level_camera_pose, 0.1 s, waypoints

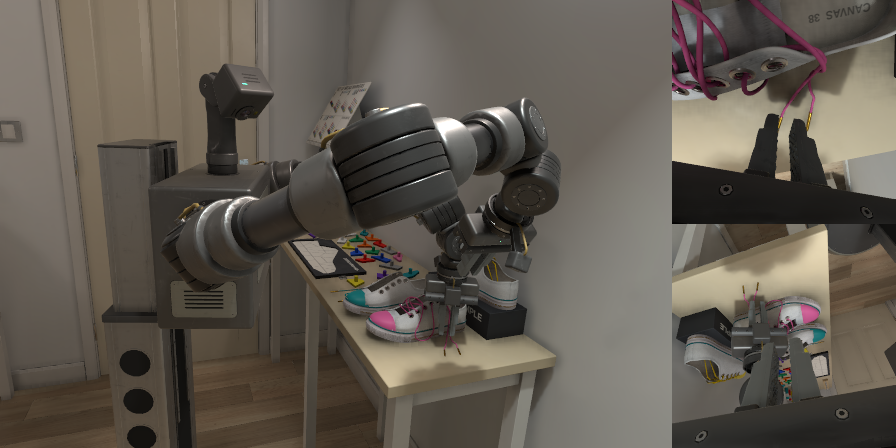R 241 248 698, -15 82 56, -97 0 -25, 12. L 266 457 870, 0 100 -1, 99 0 -16, 12. Base. Camera 507, 1 25 97, 100 -4 0
R560562424485582556403500475012 L567614467500600499599500484012 B500500500

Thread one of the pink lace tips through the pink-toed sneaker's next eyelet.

R560562425485582556403500475012 L567614467500600499599500485012
